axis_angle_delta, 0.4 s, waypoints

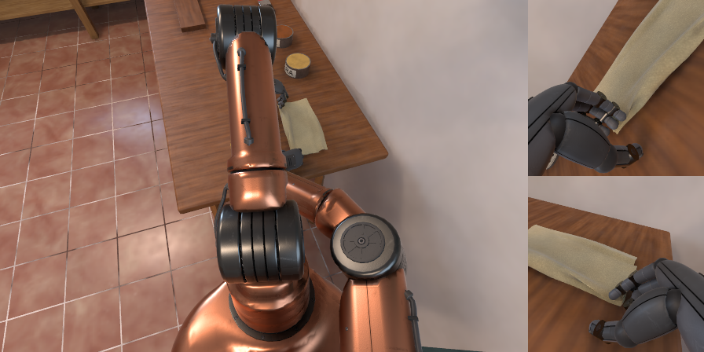R 198 483 804, 9 63 -77, 99 -11 2, 18, tips 12 18 105, 12 61 105, 6 36 62, -8 34 55. L 220 673 806, 2 1 -100, -99 11 -2, 30, tips 13 -18 104, 18 -60 105, 3 -61 105, -10 -60 102. Camera 0 64 1473, 15 47 -87, 96 -29 0

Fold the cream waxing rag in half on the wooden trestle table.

right position: 0.7 -3.8 9.4; thumb: 0.0 0.0 0.0; index: 0.0 0.0 0.0; middle: 0.0 0.0 0.0; ring: 0.0 0.0 0.0
left position: -4.4 0.4 9.4; rotation: 0.42 -0.89 0.19 0.1; gripper: 3.0; thumb: 0.0 0.0 0.0; index: 0.0 0.0 0.0; middle: 0.0 0.0 0.0; ring: 0.0 0.0 0.0
